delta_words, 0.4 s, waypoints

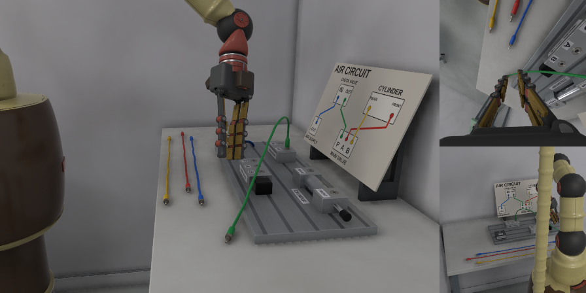R 20 223 719, -5 91 -42, 78 30 55, 24. Camera 1138, 0 29 96, 100 0 0

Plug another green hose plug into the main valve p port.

R right 4 down 8 near 52 tipaway 10 cw 35 tipright 12
